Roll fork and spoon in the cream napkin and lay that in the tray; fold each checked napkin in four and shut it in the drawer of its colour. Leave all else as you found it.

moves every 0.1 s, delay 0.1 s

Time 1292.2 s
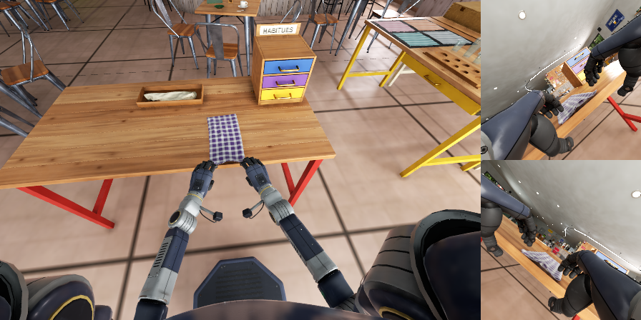C555 R502658349468570564469429563053t515513624i521581625m504581625r487582622l473583609e562627233 L468658345516570569484571432053t515487624i521419625m504419625r487418622l472416609e446627217 E494554

R500504507 L499504505
R499501512 L499502510
R498500517 L498500517
R498500521 L498500520
R497500523 L498501520
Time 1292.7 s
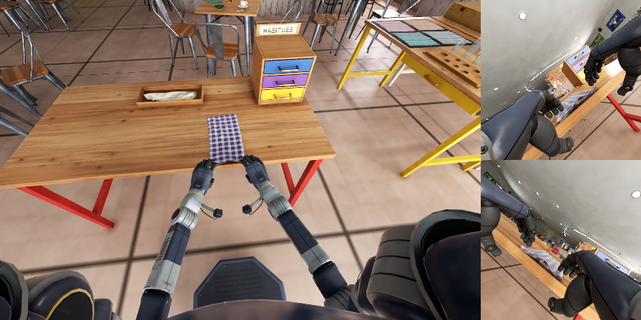C555 R501660356468570564469428562054t515512624i521581625m504582625r487582622l473584609e558629240 L467660352516570570484572432054t515487624i521418625m504418625r487418622l472416609e445629225 E494554

R497500520 L498501517
R498500514 L498500513
R500502508t500501500i500499500m500499500r500499500l500499500 L499501508t501498500i500501500m500501500r500502500l501502500
R501503503 L500502503t501493500i500503500m500502500
R501504499t501502500r500498500l500498500 L500503500t500499500i500501500m500501500r500503500l500504500
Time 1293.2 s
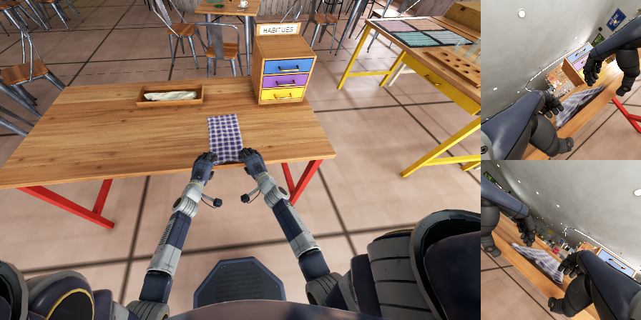C555 R500661364468570564469428563053t515513624i521581625m504581625r487581622l473584609e549630244 L467661359516570570484571432053t515487624i521419625m504419625r487419622l472417609e444630231 E494554

R500505498500500500500t501507500i500497500m500498500 L500505500t500493499i500504500m500503500
R500507498t500501500i500499500m500499500r500498500l500498500 L501506500t500499500i500502500m500502500l500501500
R500507499499500499500t500506500i500496500m500497500 L501506499499500500500t500496500i500502500m500501500r500502500l500502500
R500506499t499500500i500499500m500499500r500498500l500498500 L500505499t501490498i500506499m500503499r500506500l500506500
R500504498t500505500i500497500m500498500r500494500l499494500 L500504499t500501500i500501500m500501500r500504500l500504500
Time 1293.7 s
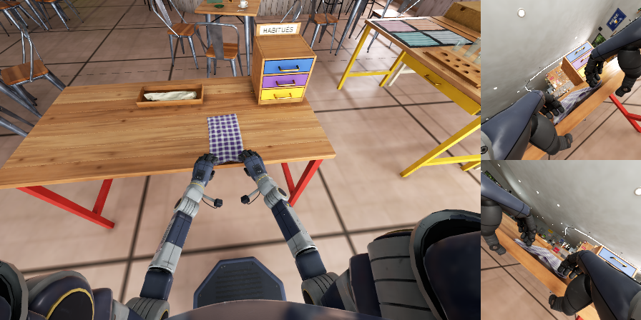C555 R500664364469570564469429563045t515518624i521578625m504579625r488579622l473581609e547630244 L467664359516571569484571431044t515481624i521422625m504421625r487422622l472420609e444630232 E494554

R500503498t500498500i500499500r500499500l499499500 L501502500t500493499i500505500m500503500r500505500l500505500
Ri500499500l500501500 L501502499t499505501i500501500m500501500r500499500l500499500
R500502498t500502500i500495500m500494500r500497500l500497500 Lt500499501i500505500m500505500r500503500l500503500
R500501497t500504500 L501501498i500505500m500505500r500503500
R500499496500500500500t500510500i500488500m500488500r500494500l500494500 L502500496500500500500t500496500i500511500m500511500r500505500l500505500
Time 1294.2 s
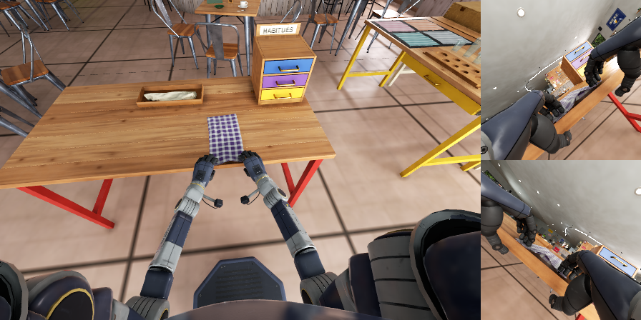C555 R500665364468570564469429563044t515519624i521578626m504578626r488575622l472577609e548630244 L467664360516570569484571432039t515478624i521424625m504424625r487427622l472426609e444630232 E494554

R499498494501500500500t500504500m500499499r500494500l500494500 L502499494t500495500i500506500m500505500r500505500l500505500
R499497492501500500500t500509500i500486500r500489500l500489500 L503498493501500500500t500495500i500511500m500511500r500505500l500505500
R499497492501500501500t500503499i500495499m500496499r500494500l500494500 L502499494501500500500t500496500i500500499m500499499r500505500l500505500
R499497494501500501500t499500500i500496499m500498500r500498500l500499500 L502498495502500500500t500496500m500498499r500505500l500506500
R499497496501500500500t500503500m500489500r500496500l500496500 L501498497t500496500r500505500l501506500
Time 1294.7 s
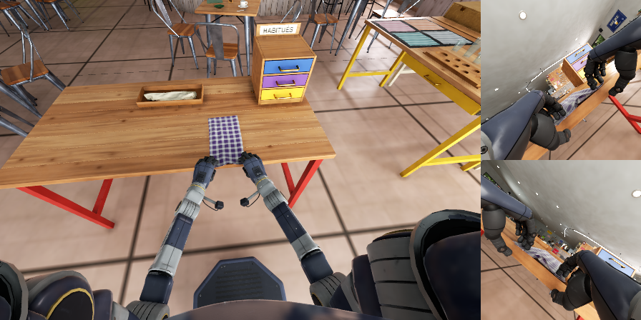C555 R499663361467568565470427561027t515528624i521568626m504573625r488564622l472566609e554630243 L468663357516569571484573433026t515472625i521431626m504430626r487435622l472433609e444630230 E494554

R500496497502500500500t500508501m500488500r500494500l500495500 L501496498502500499500t500496500r500506500l501506500
R500496497502500501500t500506500m500488500 L501496498502500499500t500495500
R500497497502500501500t500505500m500494500r500495499l500495500 L501497498502500499500t500495500i500499500r500505500l500503500
R499497498502500501500t500504500m500494500 L501497498502500499500t500495500l500502500
R499498498502500501500t501506498i500496499m500499499r500500499l500499500 L500498498502500500500t500495500r500506500l500505500
